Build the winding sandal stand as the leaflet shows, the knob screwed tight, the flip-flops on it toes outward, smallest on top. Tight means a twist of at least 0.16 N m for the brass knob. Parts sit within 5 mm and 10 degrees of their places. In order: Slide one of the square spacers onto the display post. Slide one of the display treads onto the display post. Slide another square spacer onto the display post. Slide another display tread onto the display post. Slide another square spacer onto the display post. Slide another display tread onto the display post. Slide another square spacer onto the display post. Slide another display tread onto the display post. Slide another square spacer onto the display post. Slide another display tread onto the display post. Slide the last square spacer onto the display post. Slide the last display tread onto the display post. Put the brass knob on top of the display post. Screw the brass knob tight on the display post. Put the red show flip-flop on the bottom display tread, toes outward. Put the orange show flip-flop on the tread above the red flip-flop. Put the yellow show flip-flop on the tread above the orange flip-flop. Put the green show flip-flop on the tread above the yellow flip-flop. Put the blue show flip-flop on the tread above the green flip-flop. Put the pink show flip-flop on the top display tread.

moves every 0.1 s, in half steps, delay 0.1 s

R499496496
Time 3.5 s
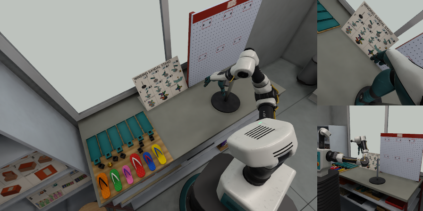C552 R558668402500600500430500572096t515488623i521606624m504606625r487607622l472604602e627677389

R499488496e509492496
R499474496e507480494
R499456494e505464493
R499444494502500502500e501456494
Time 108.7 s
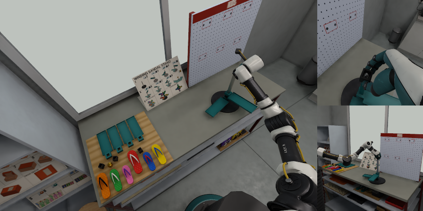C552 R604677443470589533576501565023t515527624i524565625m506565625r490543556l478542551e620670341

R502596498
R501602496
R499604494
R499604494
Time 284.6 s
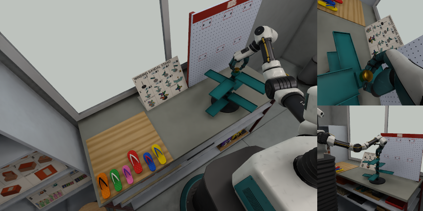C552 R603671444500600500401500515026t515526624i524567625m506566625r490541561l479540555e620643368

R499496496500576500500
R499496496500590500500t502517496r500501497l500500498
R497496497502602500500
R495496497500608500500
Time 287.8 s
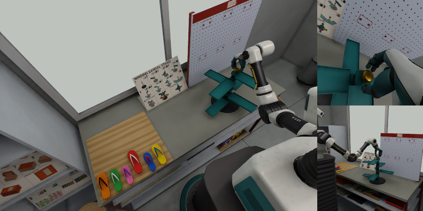C552 R603671444501600500462501592038t515520624i524573626m506573625r490539563l478540557e616666355

R498494498498390502500r500500502
R498494498498396502500r500500502l501500501
R499494496498410502500
R499494496500426502500r500501501l500499501
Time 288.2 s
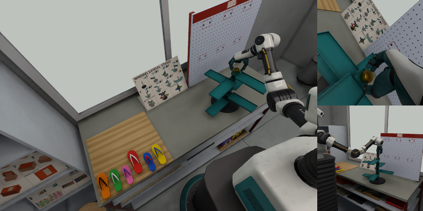C552 R603671444501600500408501539038t515520624i524573626m506573625r490540566l479540559e623653363

R499494496500438502500
R499494494500458500500
hold
hold
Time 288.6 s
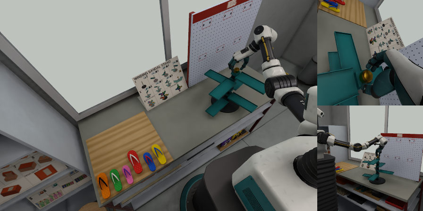C552 R603671444500600500400500501038t515520624i524573626m506573625r490540566l478539560e617637370

R501496496500500500500
hold
hold
Rt500503500i500497500m500498500
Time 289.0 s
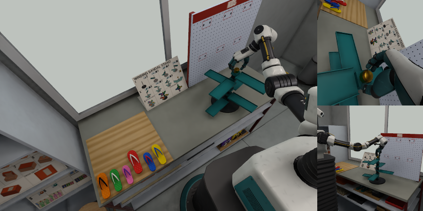C552 R603671444500600500400500501038t515520624i524573626m506573625r490540566l478539560e617636371

Rt500505500i500494500m500495500
Rt500505500
Rt500505500i500494500m500495500
Rt500499500m500495500
R499498496502516500500t500499500i499499500m500495500
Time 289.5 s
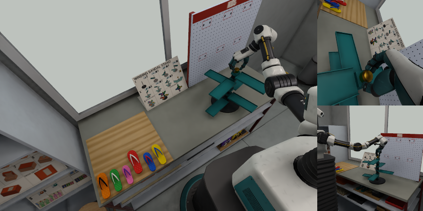C552 R603671444500600500400500501028t515524625i524567626m506568625r490540566l478539560e617636371

R499498496502540500500t501506499i499496499m500499499r500500499
R501498494500558500500t501514497i499494498m500497498r500500497l501501498
R499498496500574500500t502520495i499491497m500494497
R497498497500588500500t502518495m500493497r500500497l501501497
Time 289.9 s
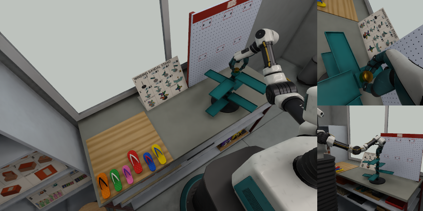C552 R603671444500600500403500526027t514525624i524566626m506567625r490540565l478539559e621647366

R497496497500600500500i498490497m500491497r500500497
R497496497500608500500r500500497l500500498
R497498497500612500500r500500497l500500498
R497498497500612500500r500500497l500500498
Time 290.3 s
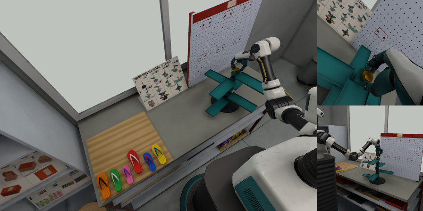C552 R603671444500600500444501583025t514526624i524566625m507567625r490540561l479540556e622662357

R499496496500612500500
R499498496500612498500t503517496r500501497l500501498
R497498497498612498500
R497498497498610498500
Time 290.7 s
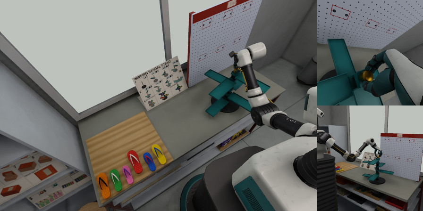C552 R603671444499600500523500597025t515526624i524566625m507567625r490541558l479540554e605667354

R499498496498610498500r499501499l500501498
R499498496498612498500
R497498497498604498500
R497498497500590498500m499492497r500501499
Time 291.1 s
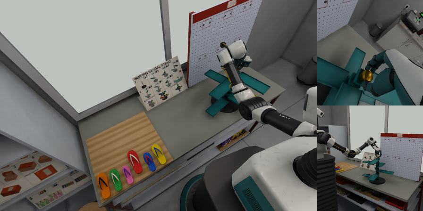C552 R603671445499600500586501550025t515526624i524566625m507567625r490542557l478542551e591657359

R499498494500556498500
R499496494500524500500
hold
hold
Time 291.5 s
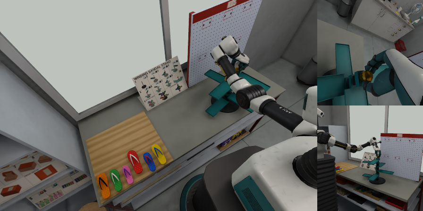C552 R603671445500600500600500508025t515526624i524566625m506566625r490543556l478542551e587645365

R499498496500496500500t502515496i499492498m500493498
R497498497500490500500t501507498i499496499m500497499
R497496497500472500500t500499500i500501500m500501500
R497496497500450500500t499497500i500502500m500503500
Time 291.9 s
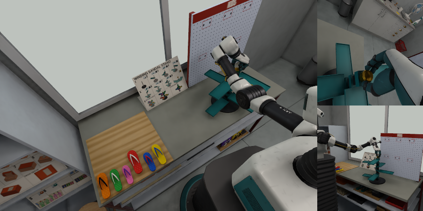C552 R603671444499600500599501513026t516526624i524567625m506567625r490543556l478542551e588648364

R497496497500424500500t499495500i500504500m500504500
R500498498500404500500t499495500i500505500m500506500r500498502l500499501
R500496498502394500500t499497500i500505500m500504500r500498506l501498505
R499496496502388500500i500502500r500500505l500499504
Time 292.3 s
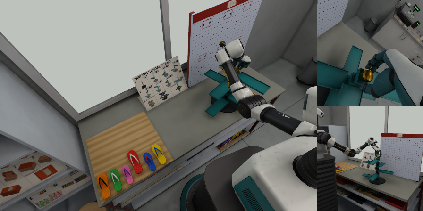C552 R603671444499600499581501558035t515521624i524571625m506571625r490542556l478542551e592659359

R499496496500386500500r500500503l501498504
R500496498500388500500r500500502l501498503
R500496498500388502500r500500502l501499503
R499496496500386502500r500500502
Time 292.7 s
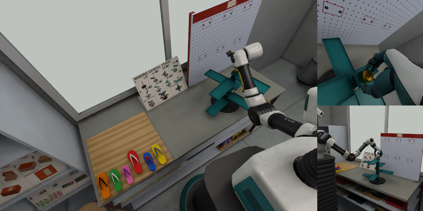C552 R603672444501600499502501600038t515520624i524573626m506573625r490541562l479538557e611667354

R500494498500388502500r500500502
R500494498498388502500r500500502l500500501
R500494498498392502500r500500502l500500501
R500496498500398502500l500500501
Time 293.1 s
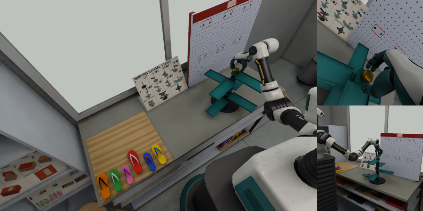C552 R603671444501600500428501569038t515520624i524573626m506573625r490541565l479539559e623657360

R499496496500410502500r500499501
R497494497500426502500
R497494497500438502500
R499494494500458500500
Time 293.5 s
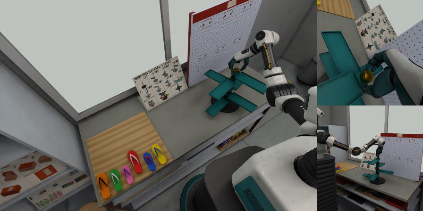C552 R603672444500600500401500514038t515520624i524573626m506573625r490540566l479539559e619641369

hold
R499496494500496500500
hold
hold
